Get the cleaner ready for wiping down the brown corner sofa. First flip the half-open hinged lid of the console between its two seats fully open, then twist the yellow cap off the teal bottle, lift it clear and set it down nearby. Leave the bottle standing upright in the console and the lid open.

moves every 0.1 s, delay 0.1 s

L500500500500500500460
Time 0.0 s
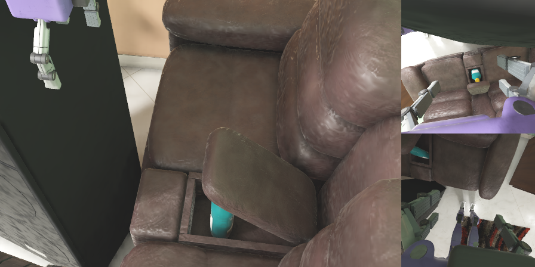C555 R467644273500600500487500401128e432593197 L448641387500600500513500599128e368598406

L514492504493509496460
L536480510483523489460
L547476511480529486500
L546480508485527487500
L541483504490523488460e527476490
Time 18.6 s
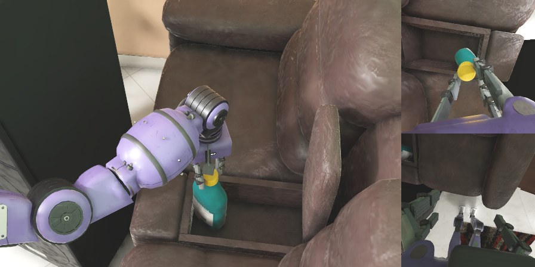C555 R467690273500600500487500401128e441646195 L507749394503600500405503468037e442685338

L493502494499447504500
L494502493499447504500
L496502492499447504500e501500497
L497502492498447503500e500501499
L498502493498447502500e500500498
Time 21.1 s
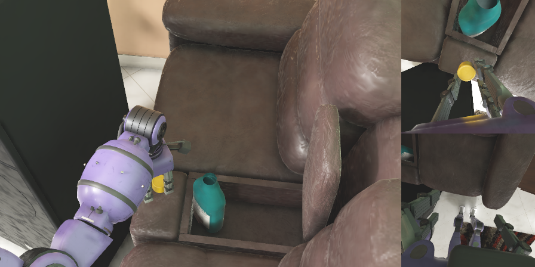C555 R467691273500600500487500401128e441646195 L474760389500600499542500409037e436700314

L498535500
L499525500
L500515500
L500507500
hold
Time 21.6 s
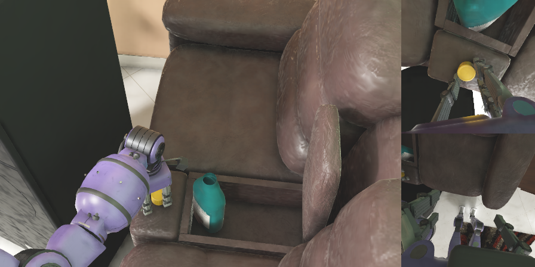C555 R467691273500600500487500401128e441646195 L472776389500600499542500409037e432705316

hold
L500501499500500501533
hold
hold
hold
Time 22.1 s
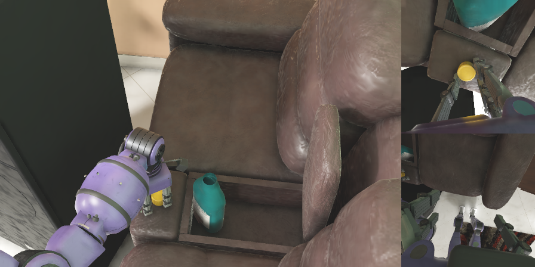C555 R467691273500600500487500401128e441646195 L472776389500600500542500409038e431706316

L500501499
hold
L500497501
L500484501
L500470500
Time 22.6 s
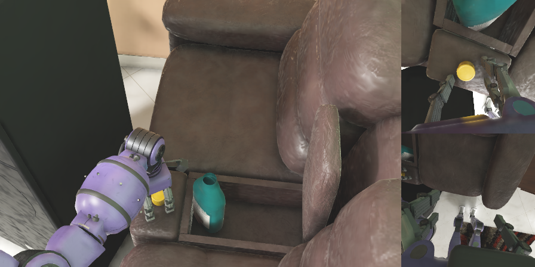C555 R467691273500600500487500401128e441646195 L472776389499600500542500409070e431706316

L500463498500500499500
L499463496
L498462491501500499500
L496461486502500498500
L495460482502500497500
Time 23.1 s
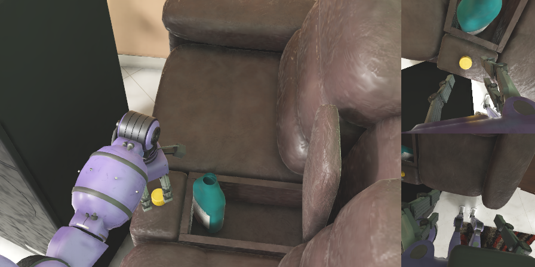C555 R467691273500600500487500401128e441646195 L472757387502600501542500409070e435701310

L494461480502500496500
L494461480502500496500
L494464481503500496500e500496479
L496478488e498500489
L499493495e499501498
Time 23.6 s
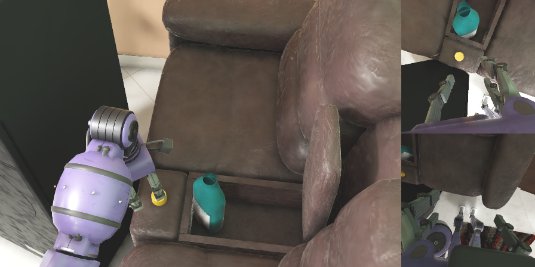C555 R467691273500600500487500401128e441646195 L469736377510599506542501409070e436698297

hold
hold
hold
hold
hold
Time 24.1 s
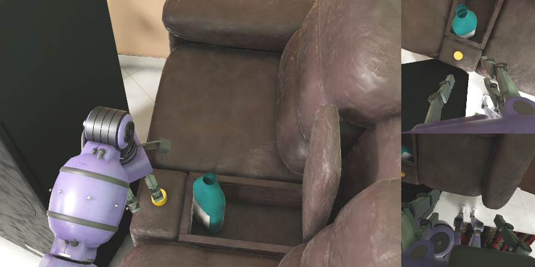C555 R467691273500600500487500401128e441646195 L468734376510599506542502409070e436698296

hold
hold
hold
hold
hold
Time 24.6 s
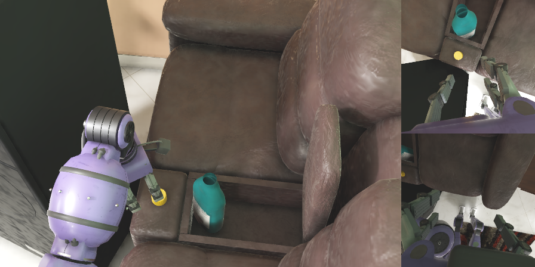C555 R467691273500600500487500401128e441646195 L468734376510599506542502409070e436698296

done
